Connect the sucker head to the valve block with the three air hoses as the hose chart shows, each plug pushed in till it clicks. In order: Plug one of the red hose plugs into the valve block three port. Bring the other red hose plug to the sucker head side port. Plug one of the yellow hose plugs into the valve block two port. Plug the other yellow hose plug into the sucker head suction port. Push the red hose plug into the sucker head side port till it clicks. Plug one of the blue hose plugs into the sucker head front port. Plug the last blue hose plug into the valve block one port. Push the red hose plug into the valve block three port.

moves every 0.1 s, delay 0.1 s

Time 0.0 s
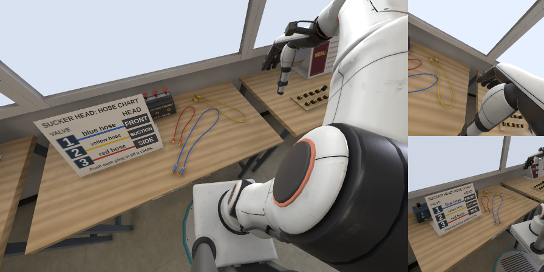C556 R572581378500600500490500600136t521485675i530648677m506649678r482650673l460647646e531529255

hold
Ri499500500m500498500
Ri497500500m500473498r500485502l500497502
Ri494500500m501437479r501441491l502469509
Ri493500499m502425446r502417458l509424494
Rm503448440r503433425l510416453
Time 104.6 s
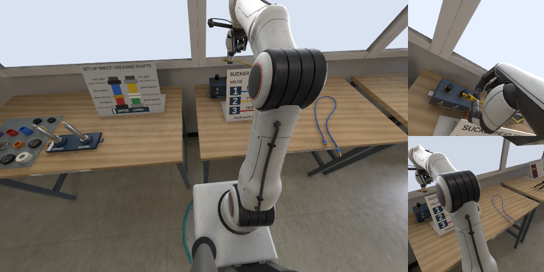C556 R536599441505600498517501598000t525552654i529578657m509565589r485562579l469559572e536537305

R459518492501507498500
R460525492502509497500
R465529492503511496500
R472532492504512495500
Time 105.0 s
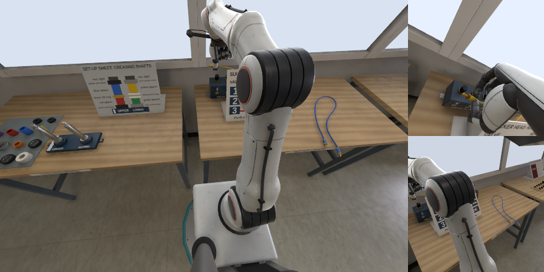C556 R518606438509600500528497596000t525552654i529578657m509565589r485562579l469559572e530536303

R481532493504513495500
R487531494505514495500
R493530494506515494500
R498527494507515493500
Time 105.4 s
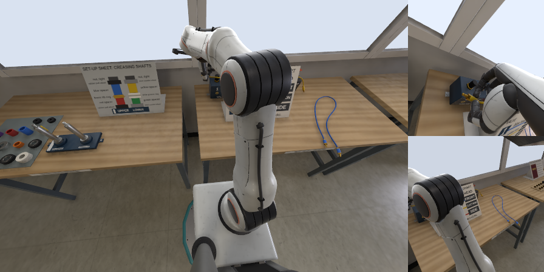C556 R509621436516599505546488588000t525552654i529578657m509565589r485562579l469559572e523539305

R502524494507516492500
R505522495507516492500t504516492
R508519496508515492500
R509518495508515492500
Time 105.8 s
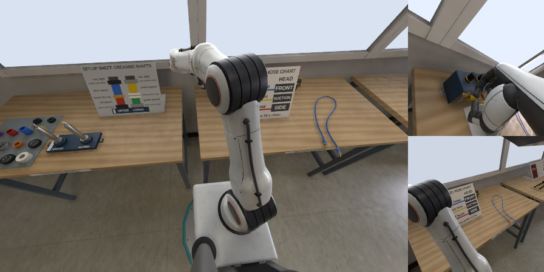C556 R510631434528595511562473573000t525552654i529578657m509565589r485562579l469559572e516543311

R510517495507515492500
R510517495507515492500
R511517494508515491500
R511517494508514491500
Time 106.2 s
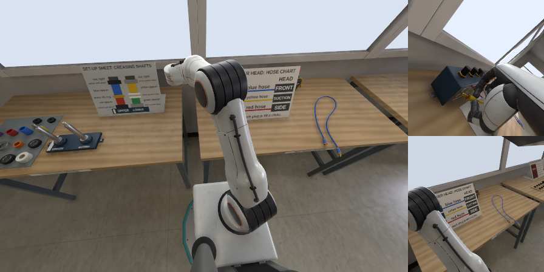C556 R514639432541590515573458554000t525552654i529578657m509565589r485562579l469559572e510550317

R512517495508514491500
R515516496507515491500
R517517497507515491500
R519518499508515491500
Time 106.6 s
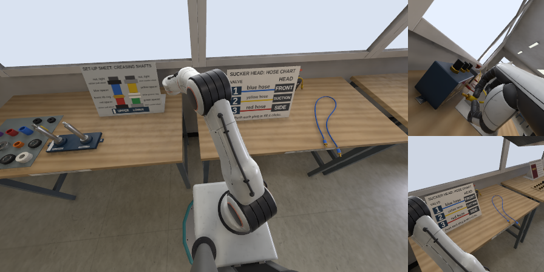C556 R519645431555582516575443533000t525552654i529578657m509565589r485562579l469559572e504560326

R521518500508515491500
R522517501508514491500
R521515501507512492500
R519513501506510494500
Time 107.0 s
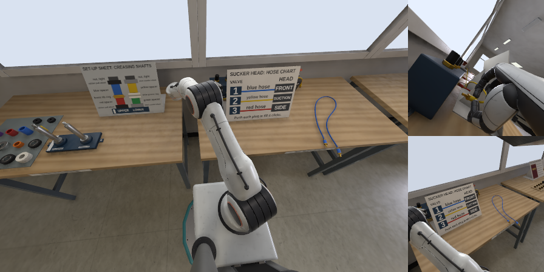C556 R527652431568572513571431509000t525552654i529578657m509565589r485562579l469559572e501575335

R515508501505507496500
R511505501503505497500t505517492
R507503500502503498500
Rt504513494i499488493
